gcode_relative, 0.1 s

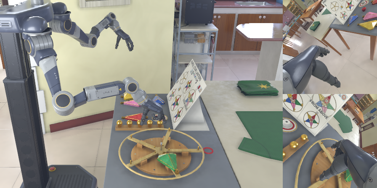R 601 -260 896, 0 -2 -100, 99 15 0, 69, tips 15 -10 124, 15 104 124, 6 43 74, -10 40 66, -21 39 60. L 420 631 1000, -1 0 -100, -90 43 0, 96, tips 15 12 123, 21 -106 124, 4 -106 125, -13 -107 122, -28 -104 102. Base. Camera 521 -1543 1650, 1 90 -43, 100 -1 1

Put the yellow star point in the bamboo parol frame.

T1 G91 G1 X-7.4 Y25.8 Z-0.1 A0.1 B0.1 C2.8 S68.8
